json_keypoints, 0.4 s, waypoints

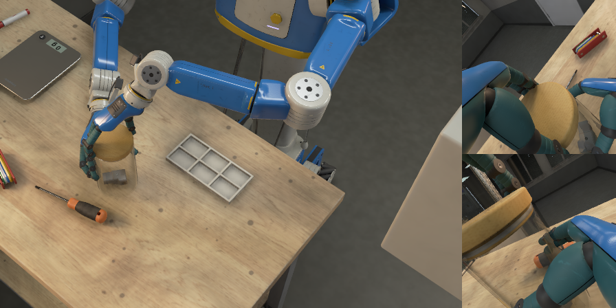R 629 -120 984, 33 90 -29, 94 -35 0, 96, tips 15 -11 123, 21 105 125, 4 99 126. L 624 -117 1074, 2 -4 -100, -91 42 -3, 94, tips 15 5 124, 22 -106 124, 3 -103 125. Camera 1296 510 2305, -52 -25 -82, -51 86 6
{"right": {"points": [588.8, -227.2, 1019.2, 574.1, -99.6, 983.9, 682.9, -139.8, 983.8], "thumb": [14.8, -11.4, 122.8], "index": [21.0, 104.6, 124.6], "middle": [4.3, 98.8, 126.2]}, "left": {"points": [621.0, -112.3, 1194.3, 572.0, -92.6, 1072.4, 675.3, -140.5, 1076.4], "thumb": [15.1, 4.6, 124.2], "index": [22.3, -105.7, 124.2], "middle": [3.2, -103.0, 124.8]}}

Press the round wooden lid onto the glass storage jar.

{"right": {"points": [589.0, -227.1, 1018.8, 580.3, -101.7, 983.5, 676.9, -137.2, 983.4], "thumb": [14.2, 5.9, 126.0], "index": [21.3, 96.7, 127.0], "middle": [4.3, 87.5, 126.5]}, "left": {"points": [621.4, -112.4, 1193.0, 571.1, -91.8, 1071.3, 676.2, -140.7, 1074.8], "thumb": [15.0, 15.7, 121.5], "index": [22.0, -118.4, 117.1], "middle": [3.1, -113.6, 121.0]}}
